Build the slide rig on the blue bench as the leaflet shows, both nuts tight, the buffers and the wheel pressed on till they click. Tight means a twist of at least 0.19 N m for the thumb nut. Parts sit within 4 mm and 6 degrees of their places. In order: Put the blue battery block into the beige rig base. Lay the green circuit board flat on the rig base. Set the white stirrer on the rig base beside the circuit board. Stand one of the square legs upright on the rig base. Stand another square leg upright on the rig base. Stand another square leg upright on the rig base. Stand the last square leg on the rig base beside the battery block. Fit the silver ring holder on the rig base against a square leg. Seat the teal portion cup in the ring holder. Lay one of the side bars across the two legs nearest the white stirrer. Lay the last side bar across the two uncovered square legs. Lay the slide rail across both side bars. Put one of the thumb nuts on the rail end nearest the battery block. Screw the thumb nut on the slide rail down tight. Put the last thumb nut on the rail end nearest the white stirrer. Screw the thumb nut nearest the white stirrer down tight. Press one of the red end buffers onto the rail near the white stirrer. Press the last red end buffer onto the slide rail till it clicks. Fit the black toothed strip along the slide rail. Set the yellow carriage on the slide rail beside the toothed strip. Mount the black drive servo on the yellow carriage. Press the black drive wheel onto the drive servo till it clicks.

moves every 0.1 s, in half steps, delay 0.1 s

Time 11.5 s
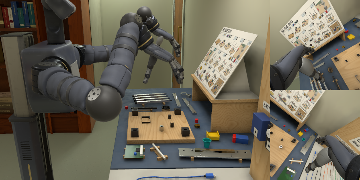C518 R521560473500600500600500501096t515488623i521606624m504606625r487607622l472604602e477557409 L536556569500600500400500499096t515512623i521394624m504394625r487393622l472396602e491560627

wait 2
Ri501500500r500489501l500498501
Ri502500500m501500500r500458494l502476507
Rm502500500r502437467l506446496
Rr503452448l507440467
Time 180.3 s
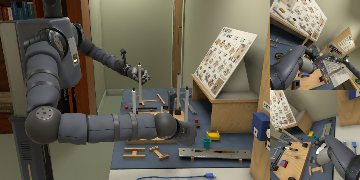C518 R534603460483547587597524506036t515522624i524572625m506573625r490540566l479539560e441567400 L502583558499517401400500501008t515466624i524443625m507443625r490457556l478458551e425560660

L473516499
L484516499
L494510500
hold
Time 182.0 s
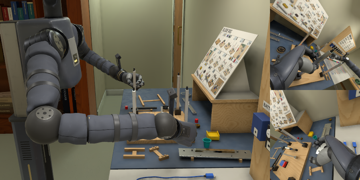C518 R534603460483547587597524506036t515522624i524572625m506573625r490540566l479539560e441567400 L497589557500516401400499500008t515466624i524443625m507443625r490457556l478458551e418565658

hold
L500504500
L500506500t503487496m499506498
L500506500
L500506500
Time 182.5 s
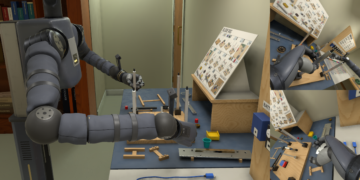C518 R534603460483547587597524506036t515522624i524572625m506573625r490540566l479539560e441567400 L497590557500516401400499500008t515465624i524443625m506442625r490457556l478458551e417565658

L499506501
L499506501
L499506499
L500506500
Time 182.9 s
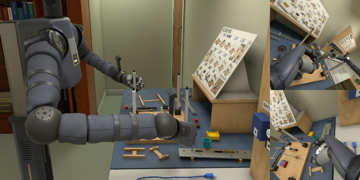C518 R534603460483547587597524506036t515522624i524572625m506573625r490540566l479539560e441567400 L497592557500516401400499500008t515465624i524443625m506442625r490457556l478458551e417566658

hold
L500504500
hold
hold
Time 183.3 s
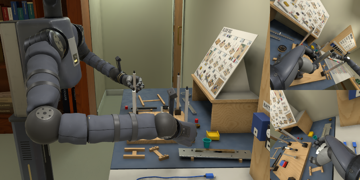C518 R534603460483547587597524506036t515522624i524572625m506573625r490540566l479539560e441567400 L497592557500516401400499500008t515465624i524443625m506442625r490457556l478458551e417567657

hold
L499504499
L499510499
L499512499
L499510499
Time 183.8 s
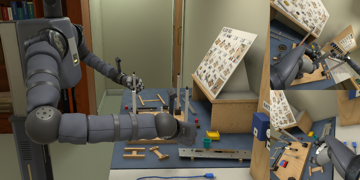C518 R534603460483547587597524506036t515522624i524572625m506573625r490540566l479539560e441567400 L497594557500516401400499500008t515465624i524443625m506442625r490457556l478458551e417568657

L500510500
L499512501
L499512501
L500510500
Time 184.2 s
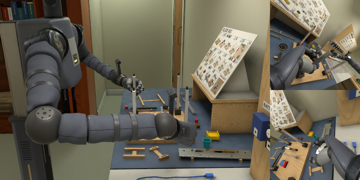C518 R534603460483547587597524506036t515522624i524572625m506573625r490540566l479539560e441567400 L496596557500516401400499500008t516465624i524443625m506442625r490457556l478458551e416569656

L501508501t501488496
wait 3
Lt499494498i499503499m500504498
Lt499500500i500501500m500501500
Lt500501500i500498500m500498500
